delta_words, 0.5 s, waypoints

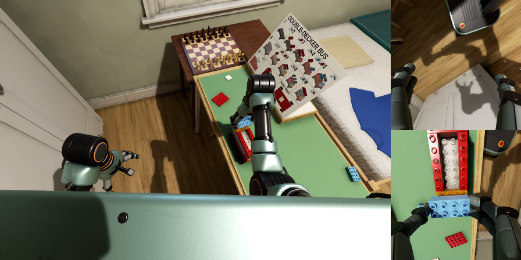R 204 668 381, -1 100 0, -95 -1 -31, 57, tips 0 -47 145, 12 27 146, -12 27 147. L -252 620 148, 0 100 0, -38 0 -92, 126, tips 0 75 145, 12 -74 147, -12 -74 147. Base. Camera 816, 0 89 46, 100 0 0

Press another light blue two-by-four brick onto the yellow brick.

R left 3 down 12 near 2 tipaway 0 close 15t500535493i500474491m500474491 L right 0 tipaway 0 B500500500
